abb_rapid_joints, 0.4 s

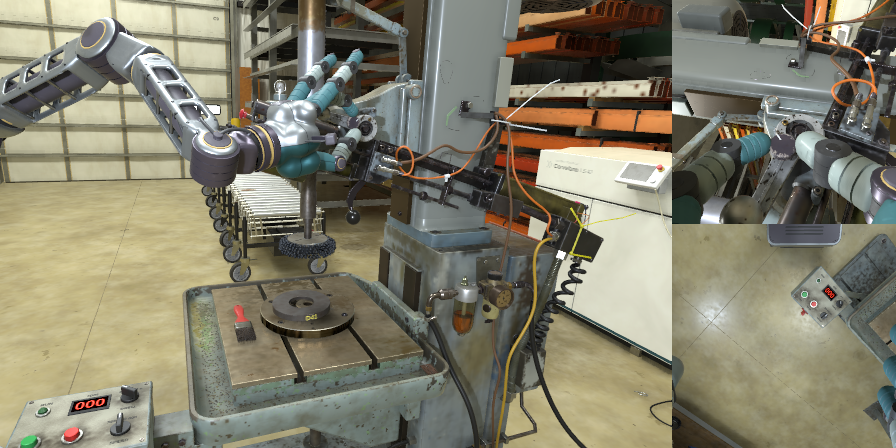R joints -22 13 8 66 -21 110 -66, 548 -145 834, 0 0 -100, 0 100 0, 202, tips 0 -119 232, 37 116 235, 0 116 235, -37 116 235. L joints 6 57 14 71 -134 98 124, 946 505 609, 31 93 16, 13 13 -98, 23, tips 0 26 231, 37 -136 228, 0 -25 234, -37 -138 225. Torso joints 224. Camera 1340 -416 648, -40 88 -26, 91 42 3
T_ROB_R: MoveAbsJ [-21.6,13.2,8.2,66.1,-20.5,109.8,-65.8], vmax, fine, tool0;
T_ROB_R: g_MoveTo 201.7;
T_ROB_R: Set_thumb [0.0,-119.1,232.1];
T_ROB_R: Set_index [36.8,116.4,234.7];
T_ROB_R: Set_middle [0.0,116.4,234.7];
T_ROB_R: Set_ring [-36.8,116.4,234.7];
T_ROB_L: MoveAbsJ [6.4,56.8,14.1,70.6,-133.8,98.2,123.8], vmax, fine, tool0;
T_ROB_L: g_MoveTo 23.0;
T_ROB_L: Set_thumb [0.0,26.3,231.4];
T_ROB_L: Set_index [36.8,-136.0,228.1];
T_ROB_L: Set_middle [0.0,-25.1,234.4];
T_ROB_L: Set_ring [-36.8,-138.1,225.3];
Set_torso [224.3];

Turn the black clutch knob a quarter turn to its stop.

T_ROB_R: Set_thumb [0.0,-119.0,232.1];
T_ROB_R: Set_index [36.8,116.3,234.7];
T_ROB_R: Set_middle [0.0,116.3,234.7];
T_ROB_R: Set_ring [-36.8,116.3,234.7];
T_ROB_L: MoveAbsJ [6.9,52.2,19.0,70.2,-123.8,92.7,112.1], vmax, fine, tool0;
T_ROB_L: g_MoveTo 8.0;
T_ROB_L: Set_thumb [0.0,17.5,228.0];
T_ROB_L: Set_index [36.9,-142.6,223.9];
T_ROB_L: Set_middle [0.0,-10.0,229.1];
T_ROB_L: Set_ring [-36.9,-125.3,232.2];
